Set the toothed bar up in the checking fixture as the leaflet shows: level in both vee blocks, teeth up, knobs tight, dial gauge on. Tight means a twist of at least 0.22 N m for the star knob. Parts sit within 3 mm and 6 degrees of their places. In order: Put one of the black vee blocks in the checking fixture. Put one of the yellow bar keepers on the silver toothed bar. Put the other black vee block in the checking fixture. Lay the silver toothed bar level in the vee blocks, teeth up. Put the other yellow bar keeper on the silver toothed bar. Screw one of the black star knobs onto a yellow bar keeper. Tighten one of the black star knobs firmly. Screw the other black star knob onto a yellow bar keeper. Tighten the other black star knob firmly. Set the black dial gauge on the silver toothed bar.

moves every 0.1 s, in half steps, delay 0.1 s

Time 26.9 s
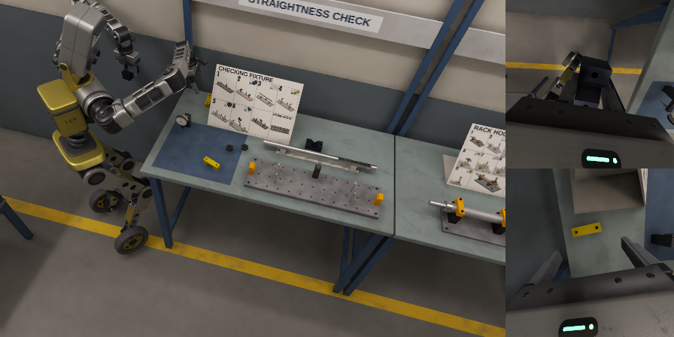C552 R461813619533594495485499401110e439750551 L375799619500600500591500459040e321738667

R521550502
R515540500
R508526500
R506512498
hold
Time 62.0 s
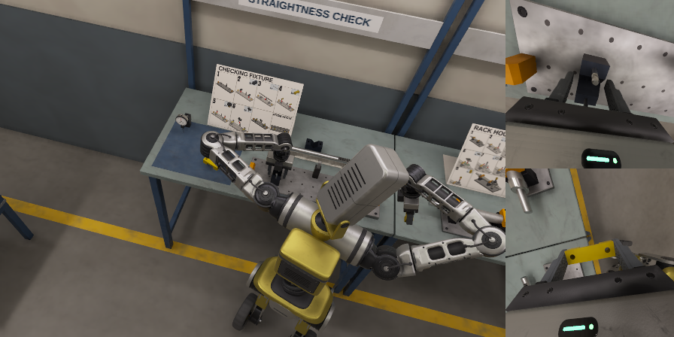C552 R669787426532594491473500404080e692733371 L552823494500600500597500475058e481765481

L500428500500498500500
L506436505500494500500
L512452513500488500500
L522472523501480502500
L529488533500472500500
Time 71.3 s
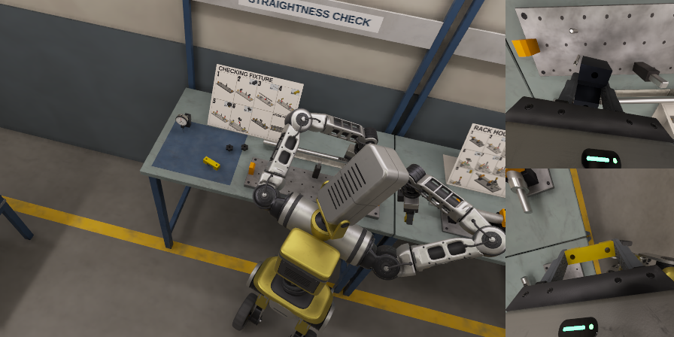C552 R669787426532594491473500404080e692733371 L632805484500600500409500542040e561735487

L515502454500472500500
L510512459500478500500
L508518470500486500500
L505518482500492500500
L502510493
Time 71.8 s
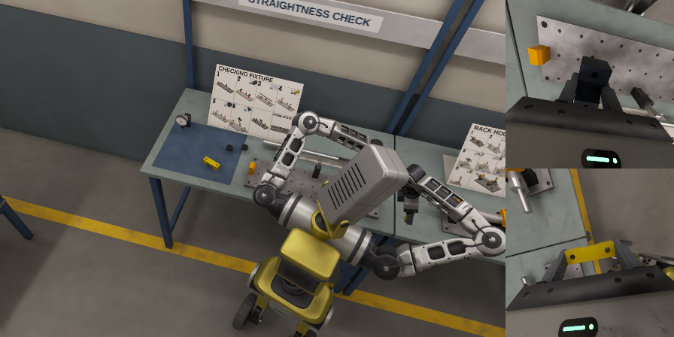C552 R669787426532594491473500404080e692733371 L635810474499600500403499525040e566734484

hold
hold
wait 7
L499496496
L498498494499500498500
L500498494
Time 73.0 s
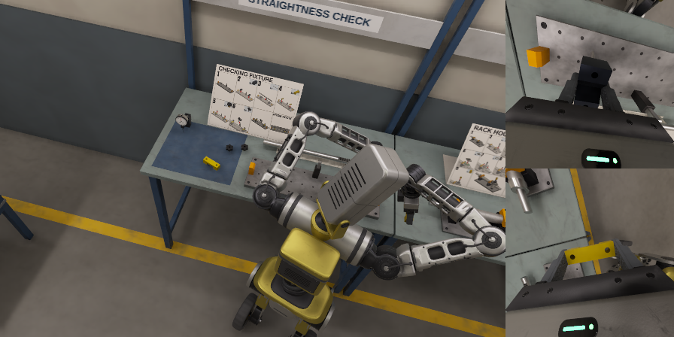C552 R669787426532594491473500404080e692733371 L635811474500600500403500525040e566734484

L499498498
L499500498
L500502500
L500502500
L500502500
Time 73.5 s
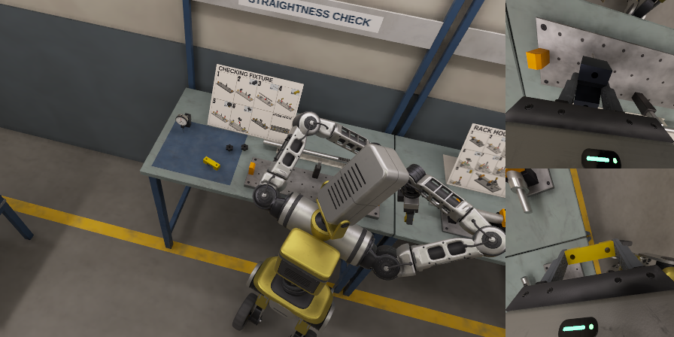C552 R669787426532594491473500404080e692733371 L635812473500600500403500525040e567735484

L499504498
L499504498
L499504498
L498502501
hold
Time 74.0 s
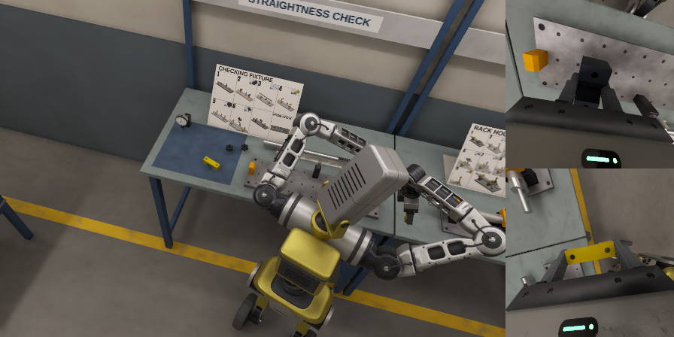C552 R669787426532594491473500404080e692733371 L635815473500600500403500525040e567736484

L500496500
hold
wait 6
L499498498
L499504498
L500512500
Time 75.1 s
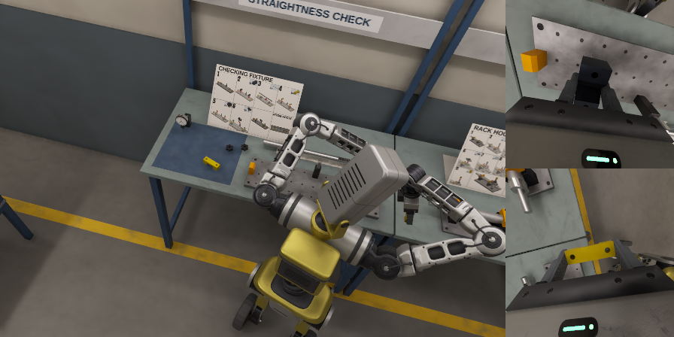C552 R669787426532594491473500404080e692733371 L635816473500600500403500525040e568736484

L500514500
L500516500
L499516498
L499516498
L499516498
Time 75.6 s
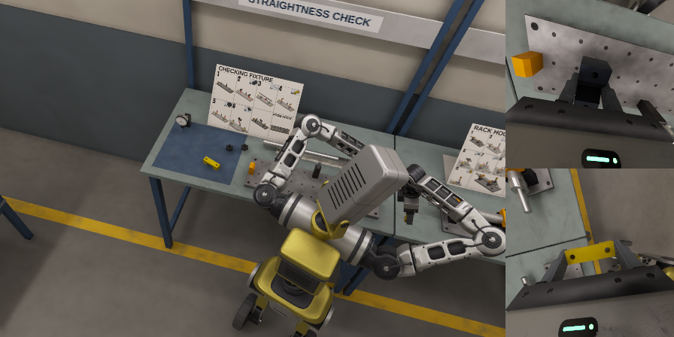C552 R669787426532594491473500404080e692733371 L635822473500600500403500525040e569739485

L499516498
L500516500
L500516500
L500516500
L500512500
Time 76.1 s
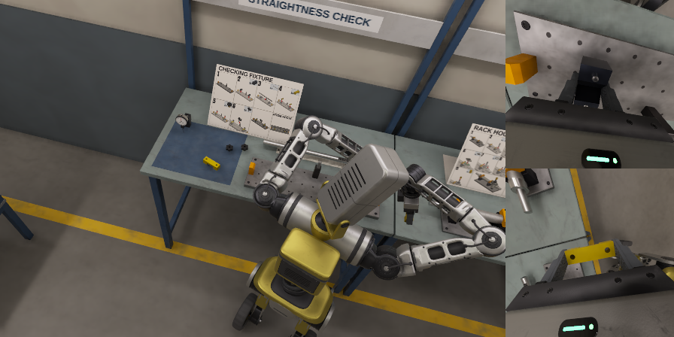C552 R669787426532594491473500404080e692733371 L635828473500600500403500525040e571742486

L500508500
L500506500
L500504500
L500500500
hold
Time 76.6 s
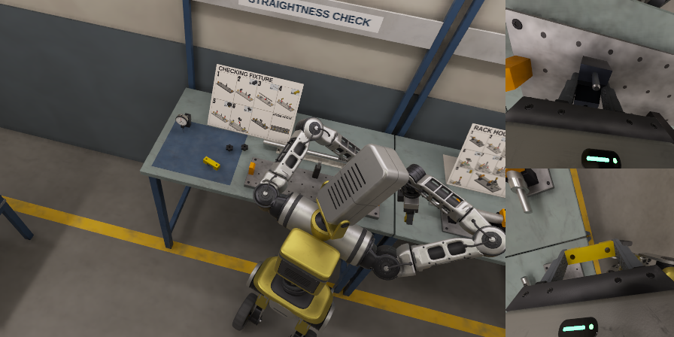C552 R669787426532594491473500404080e692733371 L635831473500600500403500525040e571744486

L500498500500500500500
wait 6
L500502500500500500514
hold
hold
L497502499
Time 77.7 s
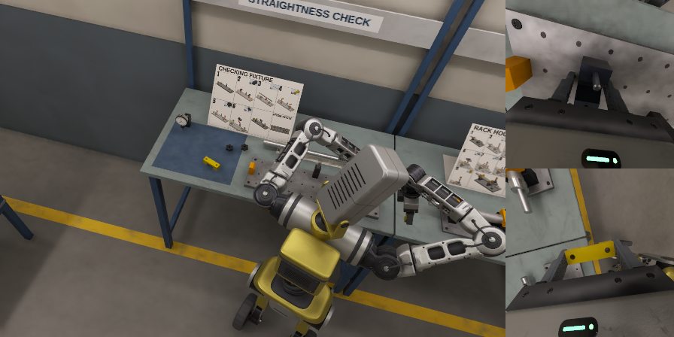C552 R669787426532594491473500404080e692733371 L635831473500600500403500525054e572744486

hold
hold
hold
L500488500
L501472502
L501456502
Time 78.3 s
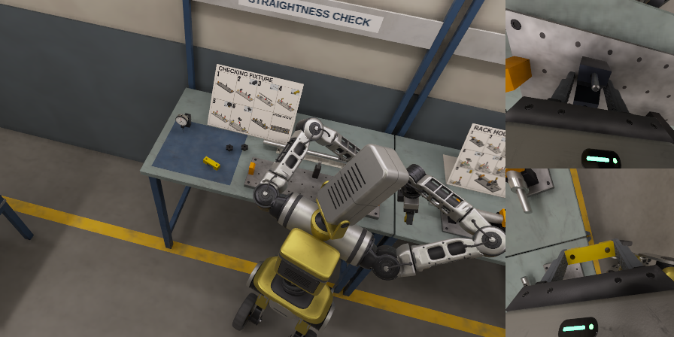C552 R669787426532594491473500404080e692733371 L635829473500600500403500525054e571742486

L500442500
L500432500e484466490
L501428502e486466488
L498436507500504500500e485474492
L495448512501510502500
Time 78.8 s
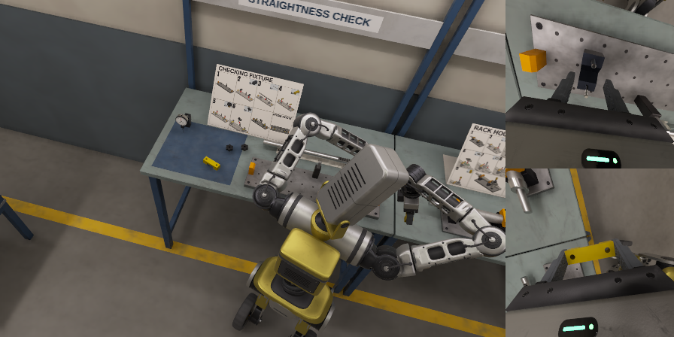C552 R669787426532594491473500404080e692733371 L635812474500600500403500525054e566734484

L490468522501520502500
L484486530503526501500
L479496534503530501500
L478500536505532503500
L478500538505534503500
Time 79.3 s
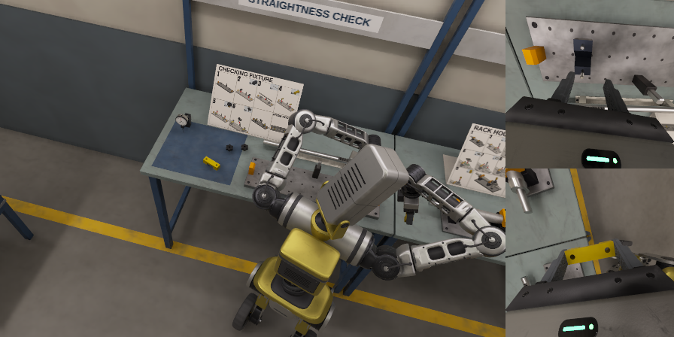C552 R669787426532594491473500404080e692733371 L631806480499600501410499543054e562734486

L479500540503534503500
L479500540503532501500
L478502538504532501500
L480500536505532503500
L480500538505532503500
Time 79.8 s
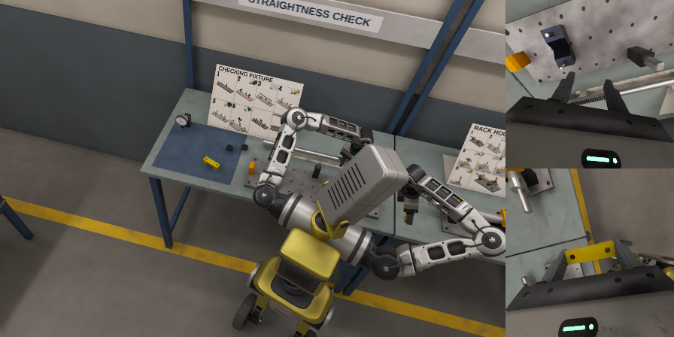C552 R669787426532594491473500404080e692733371 L625806492498600506431494572054e555737491

L480500538504532501500
L480500538503534501500
L480500538503534503500
L480500538505532503500
L480500538505532503500
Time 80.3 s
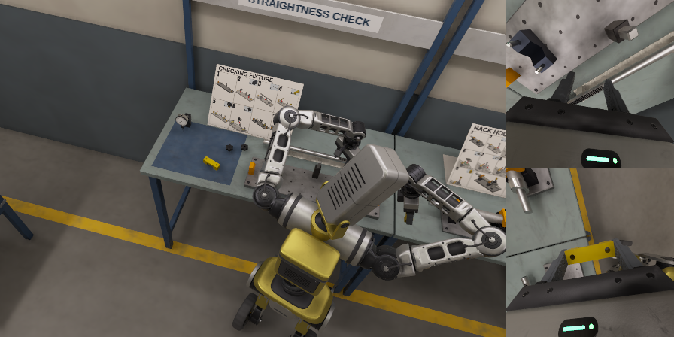C552 R669787426532594491473500404080e692733371 L619806502499599510457490590054e548739494

L480500538503532501500
L480500538504532501500e476502505
L480500538505532503500
L480498538505534503500
L478500538503534501500
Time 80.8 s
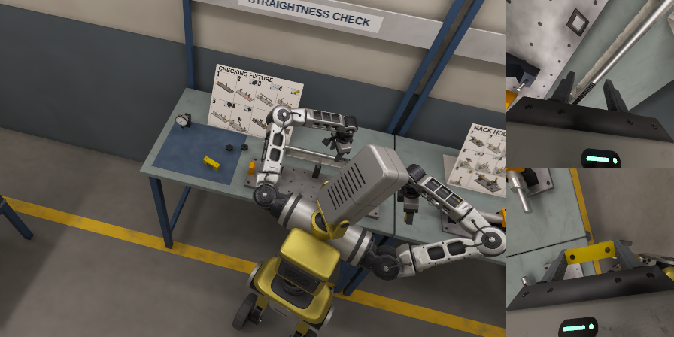C552 R669787426532594491473500404080e692733371 L614806513501599514487486598054e542741496

L480500538503532501500
L480504536505530503500
L480516531505528503500
L477530528504522501500
L475542520504516501500
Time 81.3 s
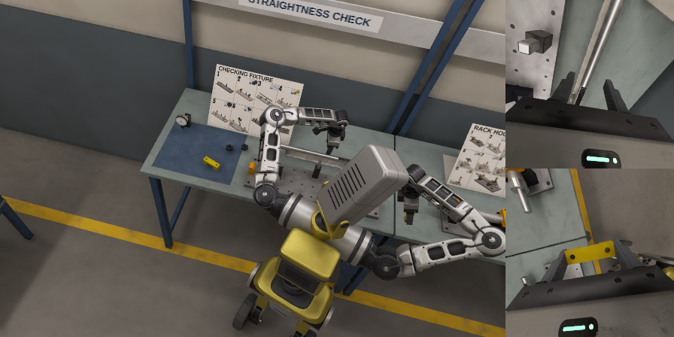C552 R669787426532594491473500404080e692733371 L608809523504598517516483597054e536745498

L477548513504512501500
L483542512504506501500
L488530508503504501500
L495514504
L498504501
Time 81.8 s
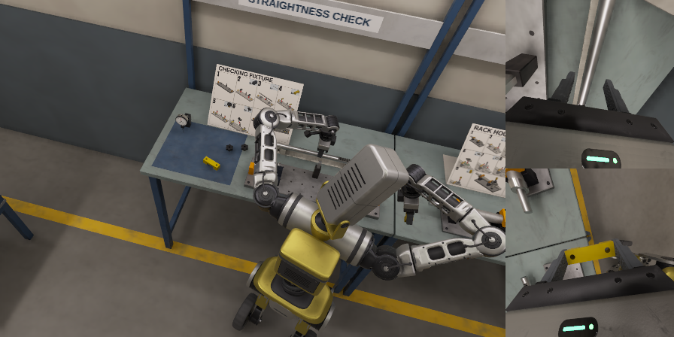C552 R669787426532594491473500404080e692733371 L603819526505598520525480595054e532749499

hold
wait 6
L501506502500500500492
L501512502
L501520504
L502528506501500497500
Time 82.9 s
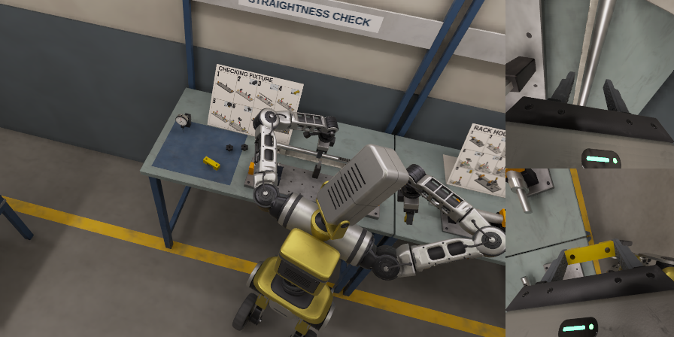C552 R669787426532594491473500404080e692733371 L603821527505598520525480595054e533750500

L500532506e505508503
L500532506
L502530506
L500530506
L499522504
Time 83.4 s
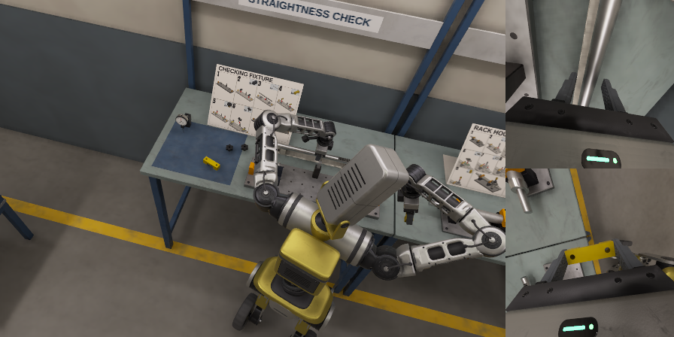C552 R669787426532594491473500404080e692733371 L604830528506598520524479595046e534754501

L501514502
L501508502
hold
hold
hold
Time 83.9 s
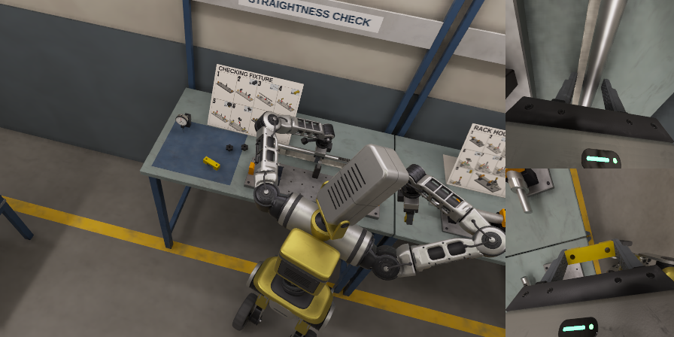C552 R669787426532594491473500404080e692733371 L604833529506598520524479595046e535755501

hold
hold
hold
hold
hold
L500500500500500500460
L500500500500500500460
L500500500500500500468
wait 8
L500496500
L500492500
L500486500
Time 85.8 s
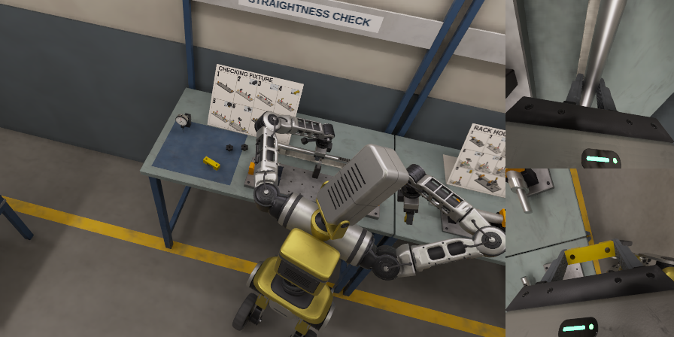C552 R669787426532594491473500404080e692733371 L604833529506598520524479595025e535755501

L502482499
L502476499
L502468499
L503464501
L502466499
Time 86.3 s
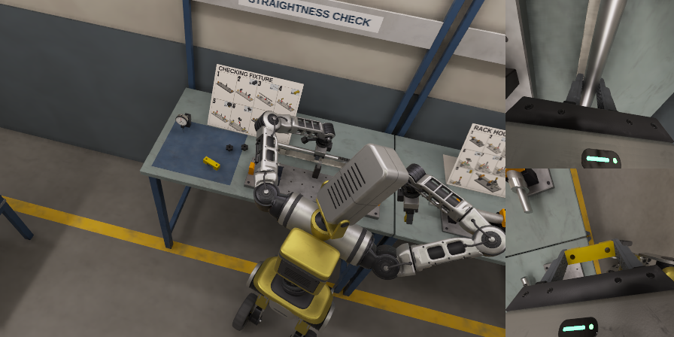C552 R669787426532594491473500404080e692733371 L604830529505598520525480595025e534754501

L499460498
L501464496
hold
hold
L500486500
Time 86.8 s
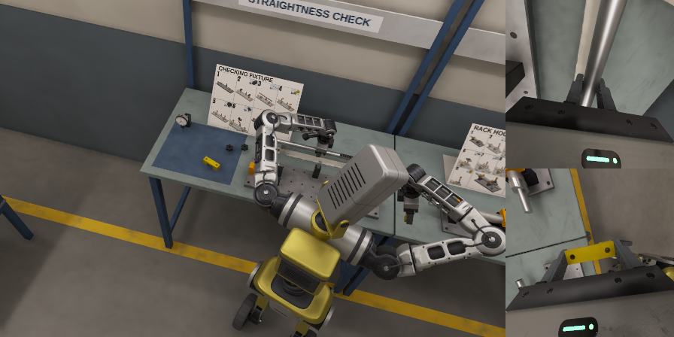C552 R669787426532594491473500404080e692733371 L604826529505598520524479595025e534752500

hold
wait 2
L501484496
hold
L501484496
hold
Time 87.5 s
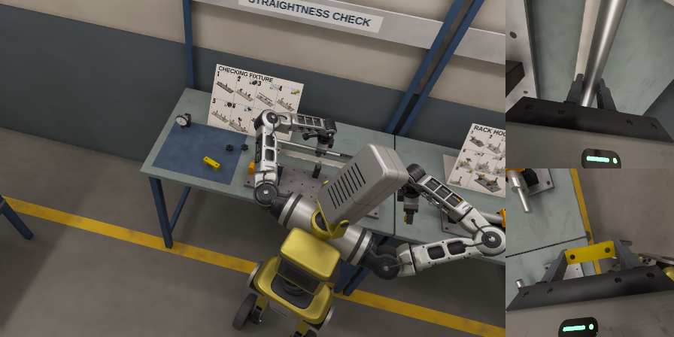C552 R669787426532594491473500404080e692733371 L604826529505598520524479595025e534752500

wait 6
L499476496
L499466496
L501454496
L500446494
L498438494
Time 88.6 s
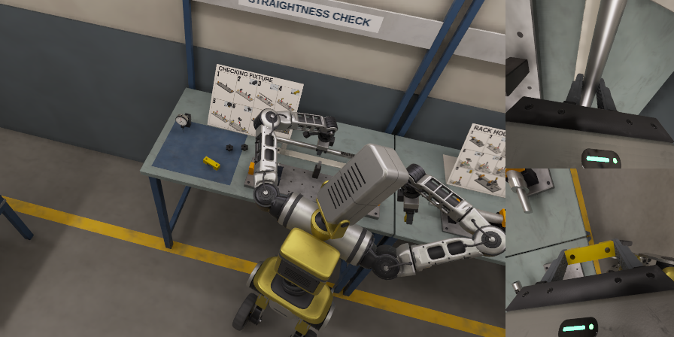C552 R669787426532594491473500404080e692733371 L604820528505598520525479595025e533749499

L498436494
L500434494
L502436493
L499438490e493474490
L497444484501498497500e493474490
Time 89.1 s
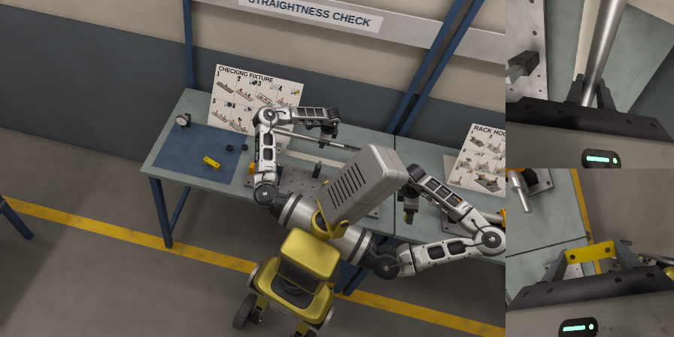C552 R669787426532594491473500404080e692733371 L603807527505598520524480595025e531745498

L495452476e489478491
L492462469502500499500e487480491
L490472459e485484492
L488480454e482486491
L487484450e482486491
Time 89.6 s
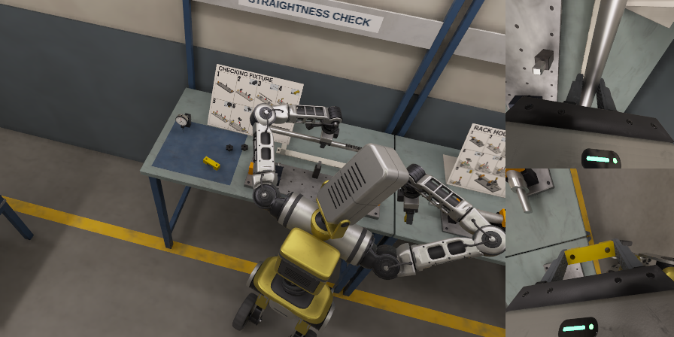C552 R669787426532594491473500404080e692733371 L601800520505598521524479595025e528740496

L488484449e483486493
L488486449e485488492
L487488450e487488491
L487488450e487488491
L488486449e489488493
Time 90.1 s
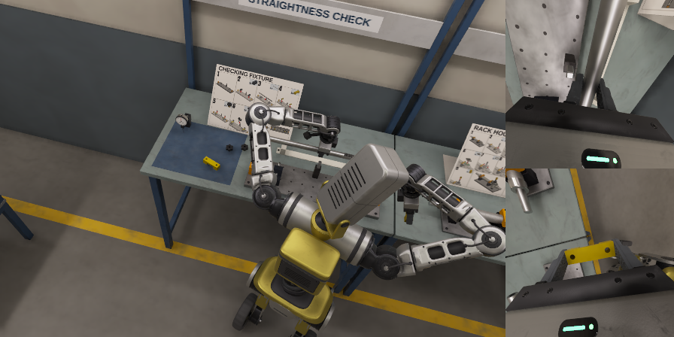C552 R669787426532594491473500404080e692733371 L597800505505598521523479595025e523737494

L488486447e491490492
L488486449e493488492
L487488450e493486490
L487490452e495488491
L488496455e498492494
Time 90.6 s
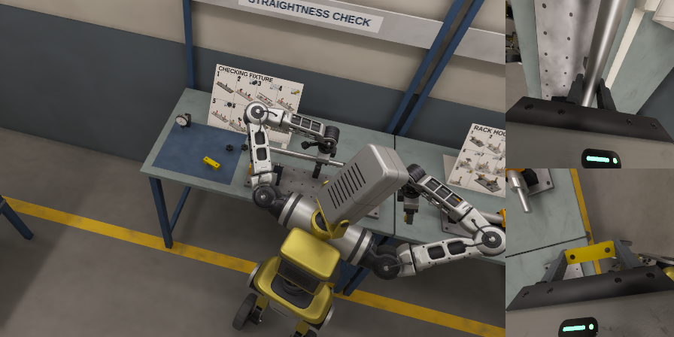C552 R669787426532594491473500404080e692733371 L594801491506598521523478595025e521735492

L493502463e503492495
L495512470e506498498
L496520480e509506503
L496528489e510508505
L498534494e513512507
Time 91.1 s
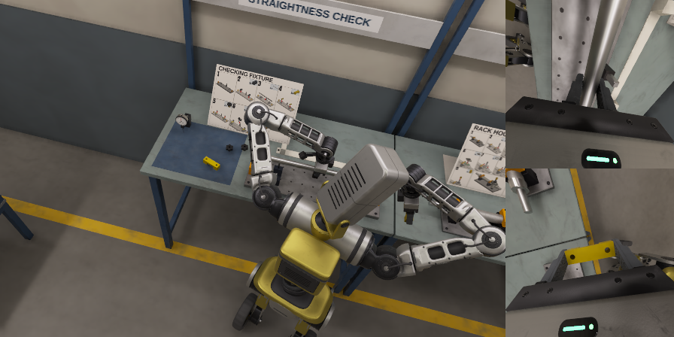C552 R669787426532594491473500404080e692733371 L593807485506598521524478595025e522736493

L499534496e513512507
L501530496e514510506
L501518496e511506503
L499508496e506504500
L499498498e502502499
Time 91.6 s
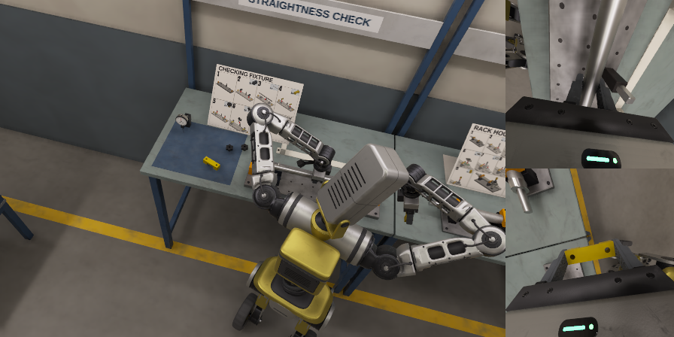C552 R669787426532594491473500404080e692733371 L593818485505598521524478595025e526740495

Le499498498
hold
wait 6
L500490500
L501494502498502501500
L500496500
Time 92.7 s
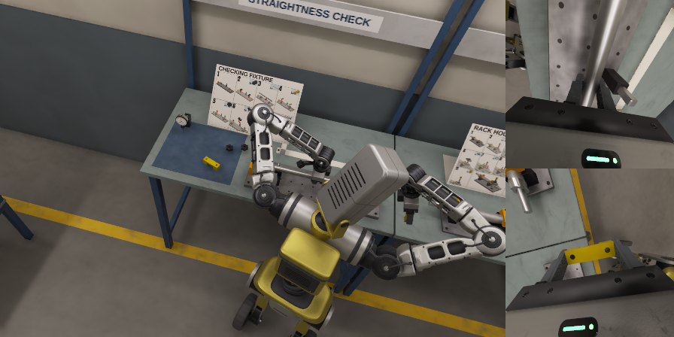C552 R669787426532594491473500404080e692733371 L593819485505598520524479595025e526741496

L499498498
L499500496501498497500
L499500496
L499500498500500500500
L499500498
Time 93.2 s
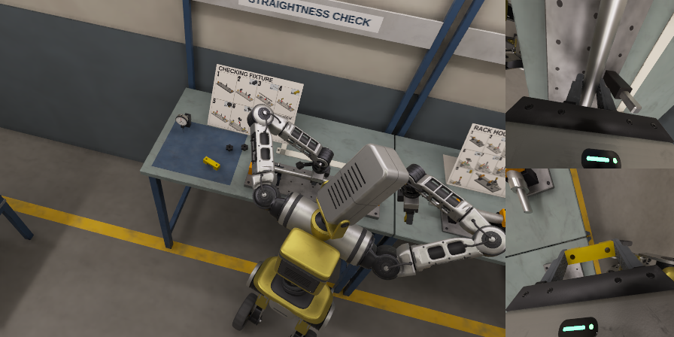C552 R669787426532594491473500404080e692733371 L593822485506598520524480595025e526742497

L499500498
L499500498
L499498498
L501496497e506500498
L501494496e505494496
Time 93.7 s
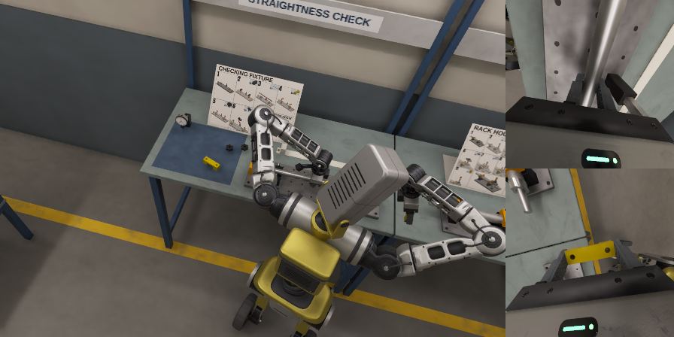C552 R669787426532594491473500404080e692733371 L593826485505598520524480595025e527744497

L499494496e503498497
Le502498499
L499490498
hold
hold
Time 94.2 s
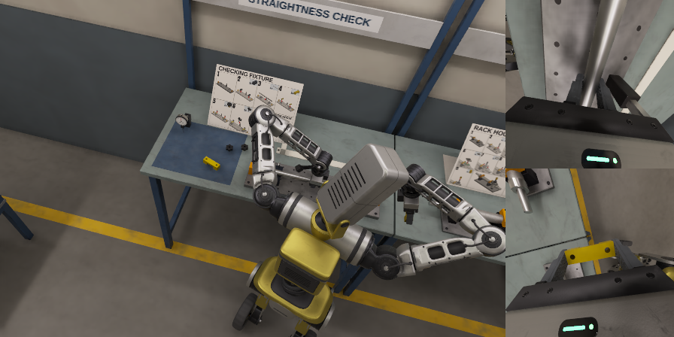C552 R669787426532594491473500404080e692733371 L593827485505598520524480595025e528744497

L499488498
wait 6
L499500498500500500519
hold
hold
hold
hold
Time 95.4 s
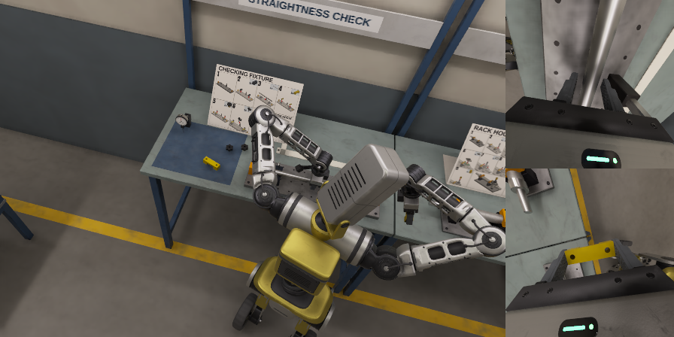C552 R669787426532594491473500404080e692733371 L593827485506598520524479595044e528744497

hold
hold
hold
L500500500
hold
L501502502
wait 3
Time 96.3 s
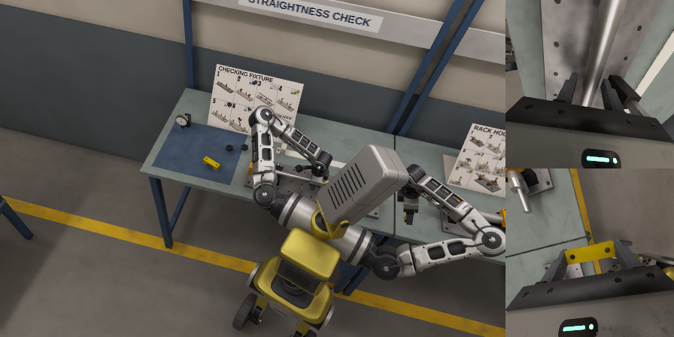C552 R669787426532594491473500404080e692733371 L593827485505598520524480595044e528745498

L499486496
L498468494e493478490
L497448490
L496434487
L490430486500498500500
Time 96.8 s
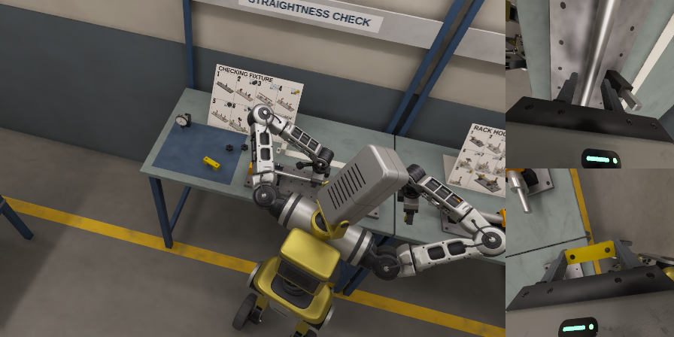C552 R669787426532594491473500404080e692733371 L592817483506598520524480595044e525739495

L481434491500496500500
L460452500498488501500
L440474510496482499500
L426490519496478499500e415520482
L417500523496474499500e409530476
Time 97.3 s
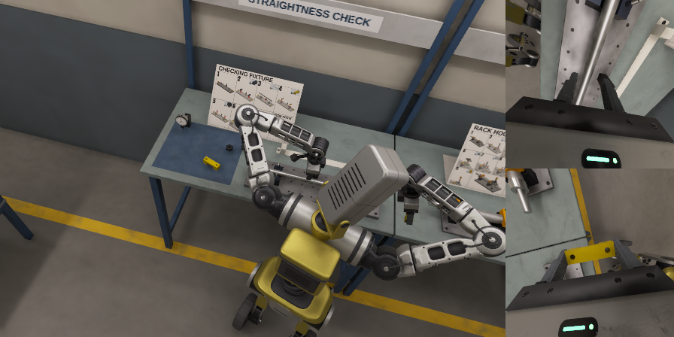C552 R669787426532594491473500404080e692733371 L579806484504598518512482598044e508739490

L415502524496472499500e408542472
L415502524496472499500e408552468
L415502524496474499500
L413502525496474499500
L413502525496474501500
